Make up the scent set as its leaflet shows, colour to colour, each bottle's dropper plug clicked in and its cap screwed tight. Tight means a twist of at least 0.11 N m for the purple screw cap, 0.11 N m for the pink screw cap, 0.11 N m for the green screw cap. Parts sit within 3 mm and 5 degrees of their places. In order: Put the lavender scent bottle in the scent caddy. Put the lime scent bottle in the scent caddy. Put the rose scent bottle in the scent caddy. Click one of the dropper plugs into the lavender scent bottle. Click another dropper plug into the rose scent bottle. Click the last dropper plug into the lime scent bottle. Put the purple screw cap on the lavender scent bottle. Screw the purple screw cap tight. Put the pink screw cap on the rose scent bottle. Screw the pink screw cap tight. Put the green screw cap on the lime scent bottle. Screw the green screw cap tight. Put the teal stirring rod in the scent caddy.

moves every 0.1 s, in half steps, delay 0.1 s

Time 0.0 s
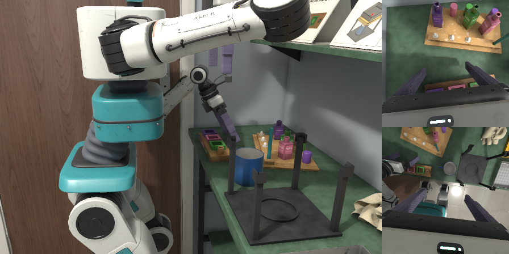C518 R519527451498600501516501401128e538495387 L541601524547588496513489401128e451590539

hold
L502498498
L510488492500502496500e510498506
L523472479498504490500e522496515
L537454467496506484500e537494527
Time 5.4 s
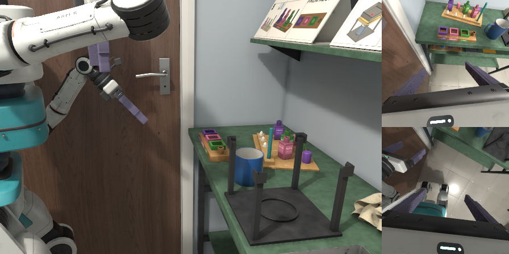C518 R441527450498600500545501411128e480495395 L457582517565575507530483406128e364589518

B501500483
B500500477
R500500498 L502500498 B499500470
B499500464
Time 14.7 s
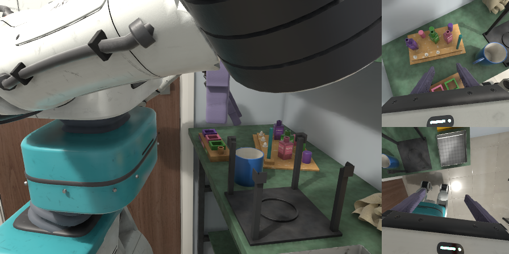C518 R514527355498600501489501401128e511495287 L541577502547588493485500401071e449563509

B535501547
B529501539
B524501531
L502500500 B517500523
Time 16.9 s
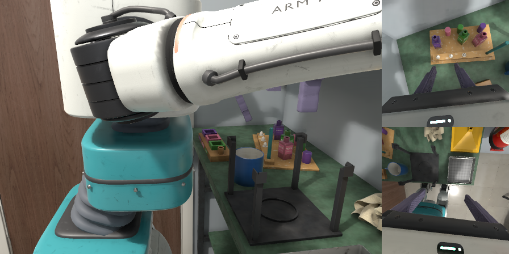C518 R538527366498600501506501400128e551495301 L556583527543590498495500400059e459555518

L556524519500502500500
L556524515
L558524508
L560524504500500500500
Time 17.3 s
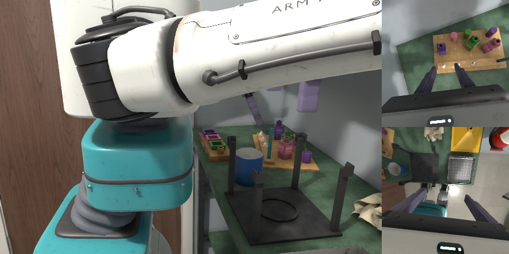C518 R538527366498600501506501400128e551495301 L568589531542591498494500400059e468550522

L560526498
L558526493
L548526491
L536522495
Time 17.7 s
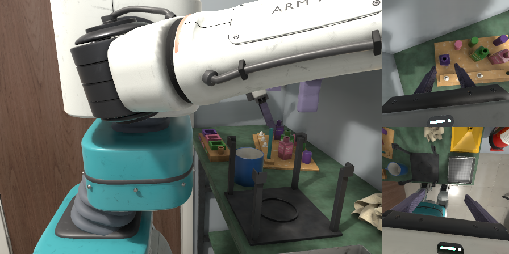C518 R538527366498600501506501400128e551495301 L579594532541591497494500400059e480548524

L524516497
L514510498
L506506498
hold
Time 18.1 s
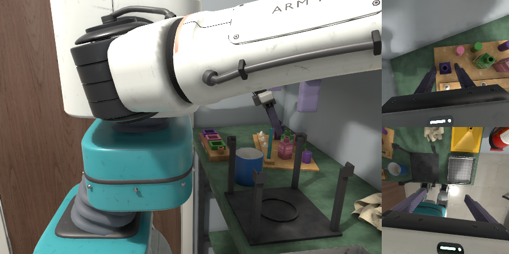C518 R538527366498600501506501400128e551495301 L586598531541591497494500400059e485551522

hold
L500500500502500500485
hold
L500498498
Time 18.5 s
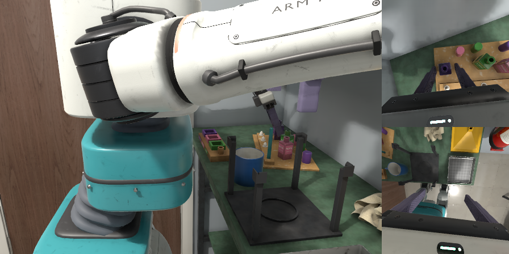C518 R538527366498600501506501400128e551495301 L586599531541591498494501400059e485551522

hold
L500500500
hold
hold
L500500498498500500480
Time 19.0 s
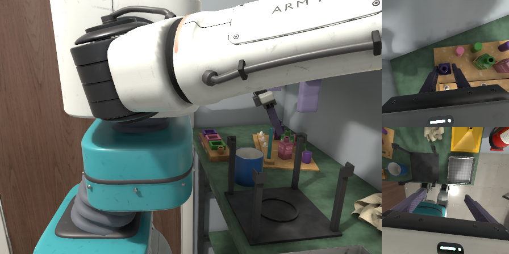C518 R538527366498600501506501400128e551495301 L586598531541591498494501400044e485551522

hold
L500500500
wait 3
L500494500
L498486500
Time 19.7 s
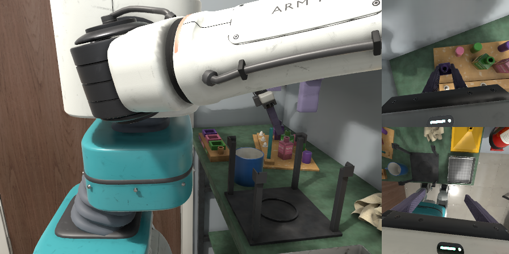C518 R538527366498600501506501400128e551495301 L586598531541591498494500400033e485551522

L494472498
L486466498
L470462501
L454462503
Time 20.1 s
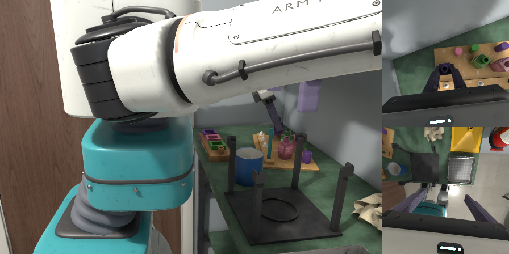C518 R538527366498600501506501400128e551495301 L585593531541591498494500400033e484549523

L442472503500498500500
L438486502500496500500
L434494500500494500500
L430496502500492500500
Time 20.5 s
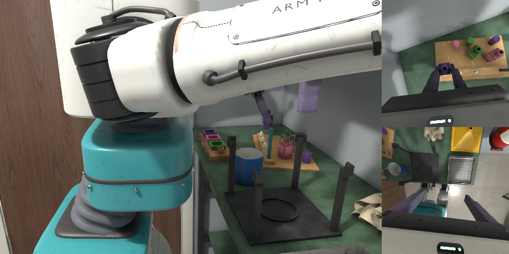C518 R538527366498600501506501400128e551495301 L573587531542591499496501400033e472546525

L426498502500490502500
L426500500500490502500
L428500500500490502500
L430500502500492502500
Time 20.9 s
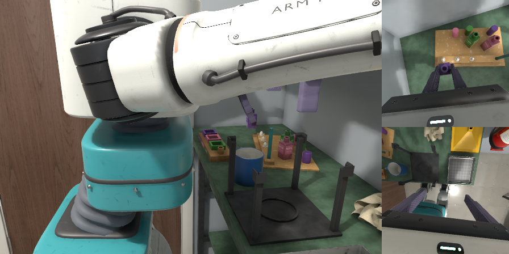C518 R538527366498600501506501400128e551495301 L558587531543590502502501400033e459553519

L432500504500492500500
L430502506500490500500
L430504506500490502500
L430504504498492502500
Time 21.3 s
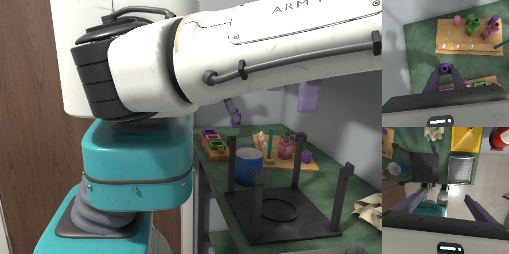C518 R538527366498600501506501400128e551495301 L542586531543590505509501400033e448559510

L430508502498494500500
L434510502500496500500
L446510499
L458510495500498502500
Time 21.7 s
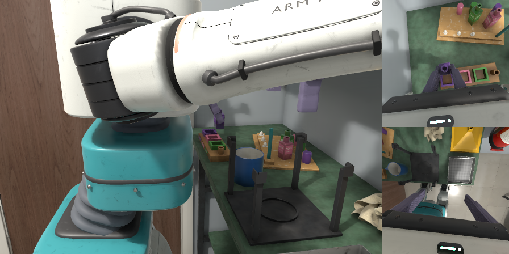C518 R538527366498600501506501400128e551495301 L527588532542590507514501401033e438563500

L472510495
L484508498
L494504498
hold
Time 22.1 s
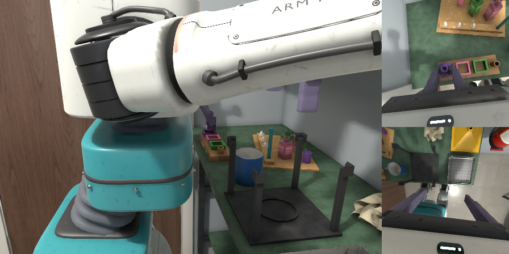C518 R538527366498600501506501400128e551495301 L521590531542591507515501401033e433564495

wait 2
L500500500
L498500500
L496504500
L496506500
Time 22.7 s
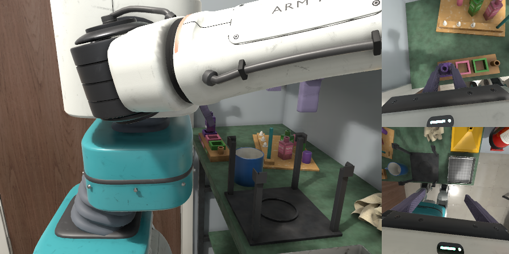C518 R538527366498600501506501400128e551495301 L520590531542591507515501401033e433564494

L498508500
L500510502
L500510502
L500508500
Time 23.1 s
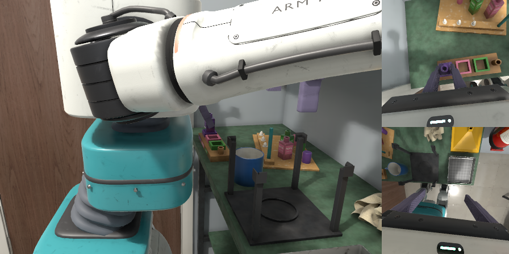C518 R538527366498600501506501400128e551495301 L520592531541591507515501401033e432564493

L500510500
L498510500
L498510500
L500512500
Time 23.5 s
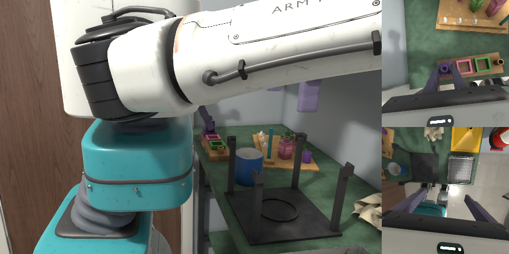C518 R538527366498600501506501400128e551495301 L520594531542591507515501401033e432565492

L500510500
L500500500
hold
hold
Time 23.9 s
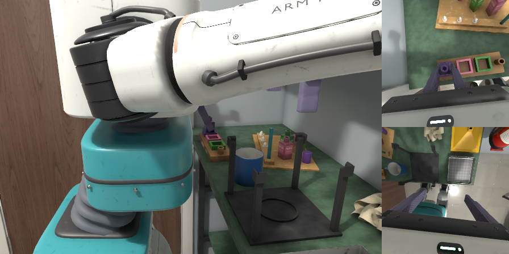C518 R538527366498600501506501400128e551495301 L520595531542591507515501401033e432565492

hold
hold
hold
L500500500500500500521
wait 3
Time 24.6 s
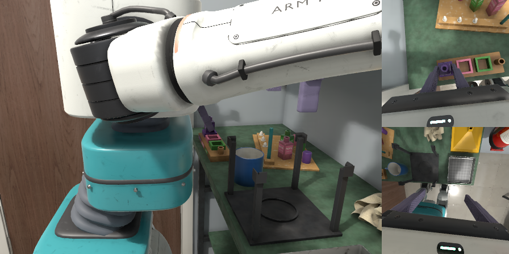C518 R538527366498600501506501400128e551495301 L520595531542591507515501401051e432565492

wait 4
L502494500
L506488500
L514478502
L520468503
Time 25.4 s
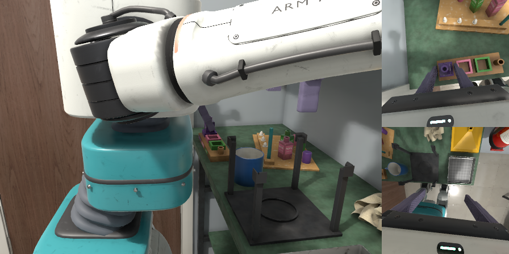C518 R538527366498600501506501400128e551495301 L520594531542591507515501401054e432565493

L534460503
L546458499500496500500
L558464489500492500500
L561472476500488498500
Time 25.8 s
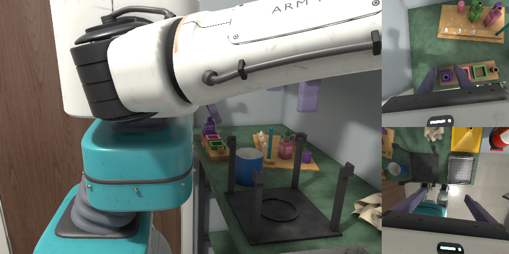C518 R538527366498600501506501400128e551495301 L527586532542591508516501401054e439562502

L561482470500486498500
L561490468500486498500
L561496468500484498500
L559498466500482498500
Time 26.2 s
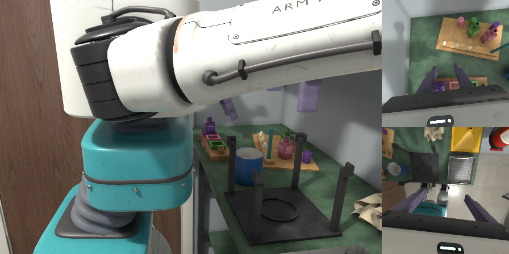C518 R538527366498600501506501400128e551495301 L539581527541591511525501403054e449559511

L559500462500482498500
L559502460500482496500
L561502458500480496500
L561502458498480498500
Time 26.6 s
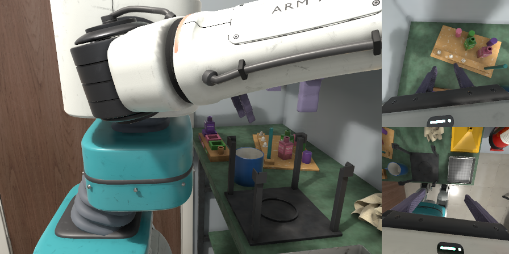C518 R538527366498600501506501400128e551495301 L554581518540590518539501408054e461555518

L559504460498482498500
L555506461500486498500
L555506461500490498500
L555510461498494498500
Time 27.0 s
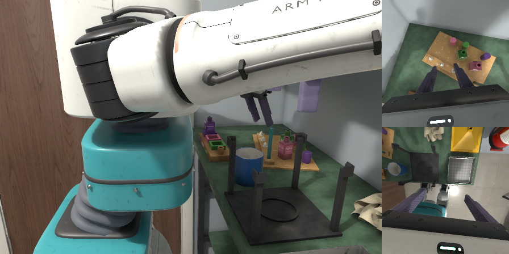C518 R538527366498600501506501400128e551495301 L567582510537589524552502415054e478549523

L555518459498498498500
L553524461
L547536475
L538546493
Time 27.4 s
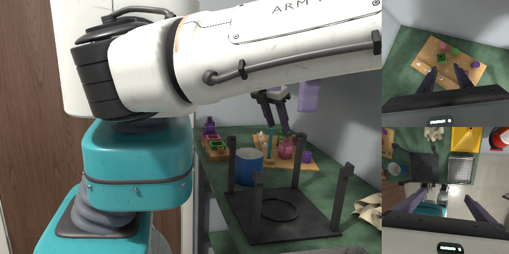C518 R538527366498600501506501400128e551495301 L579586502537589525555501416054e493555518

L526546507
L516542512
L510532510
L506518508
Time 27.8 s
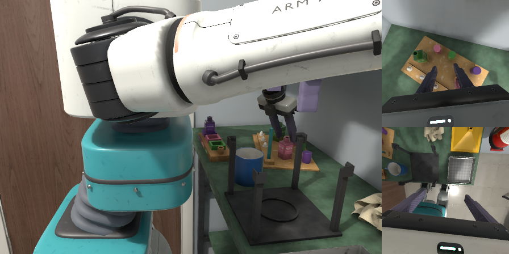C518 R538527366498600501506501400128e551495301 L585596502537589525555501416054e495558514

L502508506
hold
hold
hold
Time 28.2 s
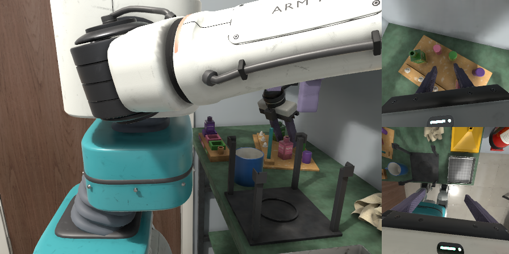C518 R538527366498600501506501400128e551495301 L586598503538589525554501416054e494559514

L500494500
L498490504
L494484508
L488478512
L481478523500498500500
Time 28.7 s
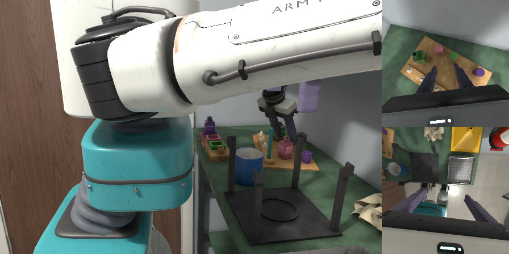C518 R538527366498600501506501400128e551495301 L585596504538589525555501416054e493558515

L477482533500496500500
L475488539500496500500
L473492543500494500500
L477496543
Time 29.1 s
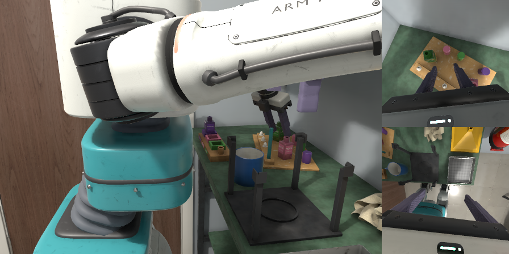C518 R538527366498600501506501400128e551495301 L581592509537589526556500417054e488554519

L487500540500496502500
L501506538
L515514536500498500500
L527518531
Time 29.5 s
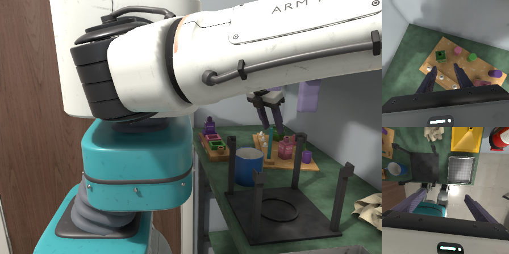C518 R538527366498600501506501400128e551495301 L577592519536589527559501419054e483551522

L535522527
L533520521
L524514517
L516510512
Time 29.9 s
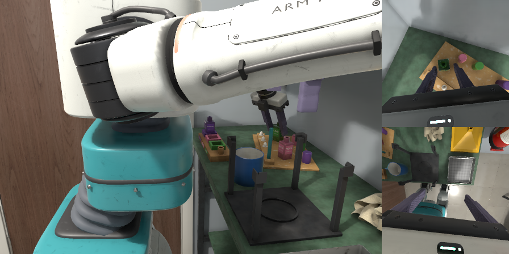C518 R538527366498600501506501400128e551495301 L584597526536589527559500419054e487552520

L508506508
hold
L502500500
hold
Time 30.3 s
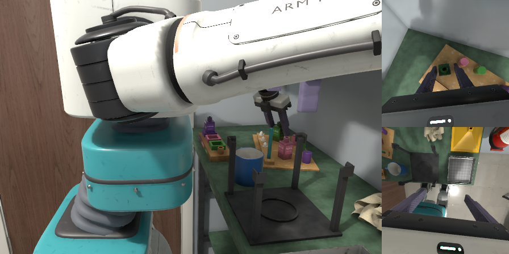C518 R538527366498600501506501400128e551495301 L586598527536589527559500419054e489553520

L500500500
L498500500500500500488
L498500502
L498500502
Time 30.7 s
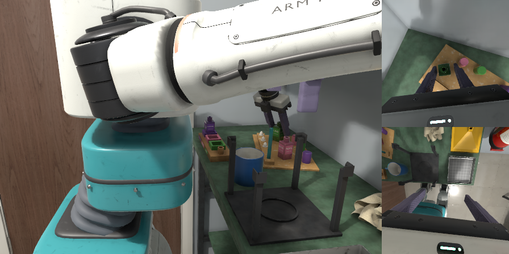C518 R538527366498600501506501400128e551495301 L586598527536589527559500419054e489553520

L498500502
hold
hold
L500498500500500500482
hold
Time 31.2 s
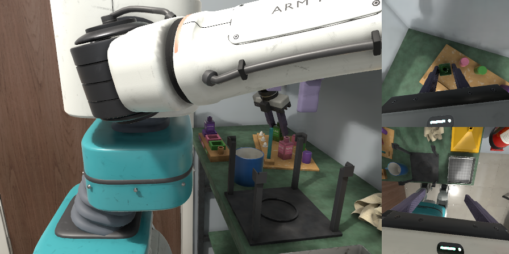C518 R538527366498600501506501400128e551495301 L586598528536589527559500419042e488553520

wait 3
L500500500
hold
hold
L500492500
L498484500
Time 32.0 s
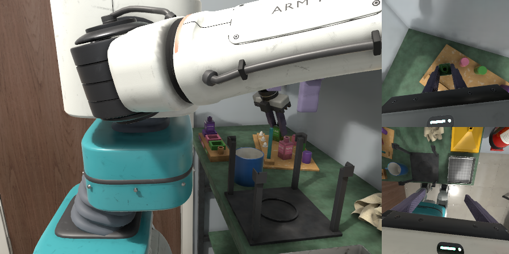C518 R538527366498600501506501400128e551495301 L586598528536589527559500419033e488553520

L498472502
L496464500
L488462494500508500500
L476468491500518500500
